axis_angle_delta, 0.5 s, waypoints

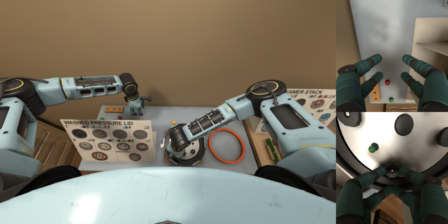R 226 -34 89, -7 5 -100, -59 -81 1, 19, tips 19 -17 130, 19 18 131, -19 5 126, -19 -5 127. L 459 171 156, 0 0 -100, -100 3 0, 34, tips 18 25 131, 19 -25 131, -19 -25 131, -19 25 131. Base. Head 0 60. Camera 120 1 731, 49 0 -87, 0 -100 0

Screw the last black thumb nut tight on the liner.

right position: 2.0 0.6 0.0; rotation: 0.00 0.00 -1.00 72.7; gripper: 0.5; thumb: 0.0 0.5 -0.2; index: 0.0 -0.9 -0.4; middle: 0.0 -0.4 -0.3; ring: 0.0 0.5 -0.2
left position: 0.0 0.0 0.0; rotation: 1.00 -0.03 0.06 0.1; gripper: 3.4; thumb: 0.0 0.1 0.0; index: 0.0 0.0 0.0; middle: 0.0 0.0 0.0; ring: 0.0 0.0 0.0
base: 0.0 0.0 0.0
